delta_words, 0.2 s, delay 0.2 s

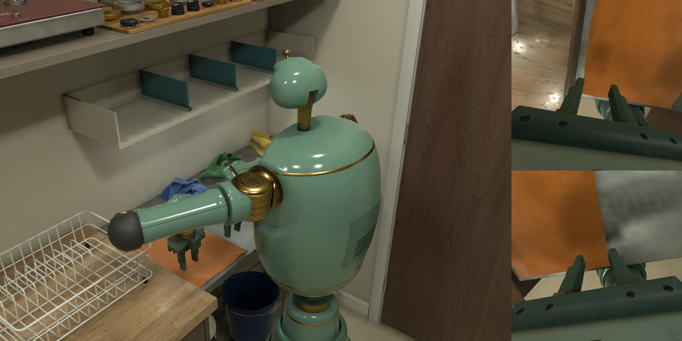R -87 985 1397, -8 100 -2, 61 7 79, 40. L -213 986 1234, 0 100 9, 61 -7 79, 40. Base. Camera 1919, 0 48 88, 100 1 0

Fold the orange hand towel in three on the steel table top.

R right 18 down 12 near 12 tipright 1 close 2 L right 8 down 6 near 8 tipnear 1 tipright 1 close 2 B500500500
